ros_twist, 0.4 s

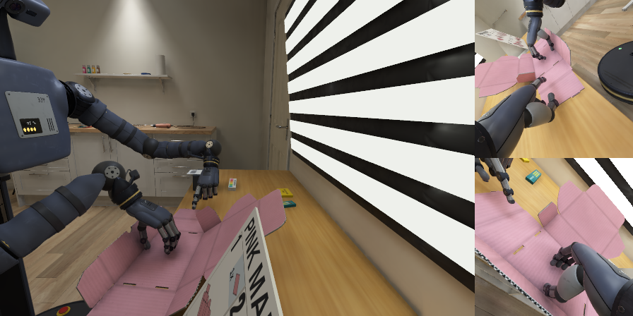R 453 -75 17, 0 -3 -100, 100 4 0, 40, tips 14 18 124, 20 71 124, 4 76 125, -12 77 122, -27 79 109. L 538 190 22, 0 0 -100, 10 99 0, 0, tips 32 -77 95, 27 -143 98, 5 -40 64, -10 -38 59, -22 -38 57. Base. Camera 653 -605 376, 1 98 -22, 100 -1 2

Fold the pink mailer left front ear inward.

right_twist: {linear: {x: 0.000, y: 0.000, z: 0.000}, angular: {x: 0.00, y: 0.00, z: 0.00}}
right_gripper: {position: 0.043}
right_thumb: {thumb_x: 0.000, thumb_y: 0.000, thumb_z: 0.000}
right_index: {index_x: 0.000, index_y: 0.000, index_z: 0.000}
right_middle: {middle_x: 0.000, middle_y: 0.000, middle_z: 0.000}
right_ring: {ring_x: 0.000, ring_y: 0.000, ring_z: 0.000}
right_little: {little_x: 0.000, little_y: 0.000, little_z: 0.000}
left_twist: {linear: {x: -0.187, y: 0.041, z: -0.021}, angular: {x: 0.01, y: 0.01, z: -0.02}}
left_gripper: {position: 0.000}
left_thumb: {thumb_x: 0.000, thumb_y: 0.000, thumb_z: 0.000}
left_index: {index_x: 0.000, index_y: 0.000, index_z: 0.000}
left_middle: {middle_x: 0.000, middle_y: 0.000, middle_z: 0.000}
left_ring: {ring_x: 0.000, ring_y: 0.000, ring_z: 0.000}
left_little: {little_x: 0.000, little_y: 0.000, little_z: 0.000}
cmd_vel: {linear: {x: 0.000, y: 0.000}, angular: {z: 0.000}}
